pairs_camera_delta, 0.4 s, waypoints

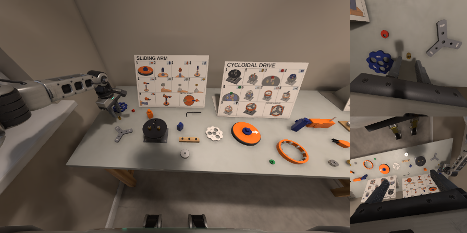R 17 -223 84, 0 66 75, -100 0 0, 110. L -326 -22 648, 0 66 75, -24 73 -64, 36. Base. Head 0 49. Camera 529, 0 -66 -75

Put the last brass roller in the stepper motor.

R: position x=+0 y=+0 z=+0 | L: position x=+0 y=+26 z=+29 rotation rx=+0.1 ry=-0.7 rz=-0.7 | base forward=+0 left=+0 turn_left=+0.0
